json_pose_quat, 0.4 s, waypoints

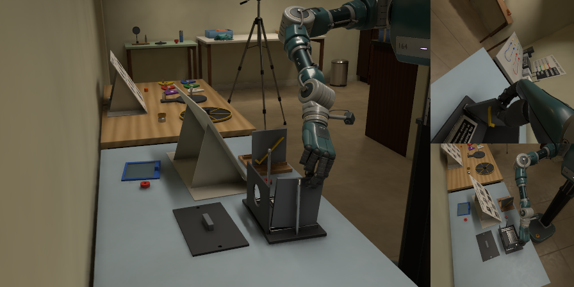R 598 189 140, 37 -3 -93, 23 97 6, 3, tips 15 37 124, 24 55 125, 6 56 125, -10 43 56, -22 42 51. Base. Camera 1197 948 575, -39 -86 -33, -91 42 -2
{"arm": {"position": [0.598, 0.189, 0.140], "rotation": [0.189, 0.117, 0.975, 0.006], "gripper": 0.003, "thumb": [0.015, 0.037, 0.124], "index": [0.024, 0.055, 0.125], "middle": [0.006, 0.056, 0.125], "ring": [-0.010, 0.043, 0.056], "little": [-0.022, 0.042, 0.051]}, "base": [0.000, 0.000, 0.000]}

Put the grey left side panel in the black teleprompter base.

{"arm": {"position": [0.605, 0.187, 0.134], "rotation": [0.147, 0.119, 0.982, 0.007], "gripper": 0.000, "thumb": [0.017, 0.053, 0.119], "index": [0.022, 0.047, 0.123], "middle": [0.005, 0.048, 0.121], "ring": [-0.010, 0.044, 0.055]}, "base": [0.000, 0.000, -0.001]}
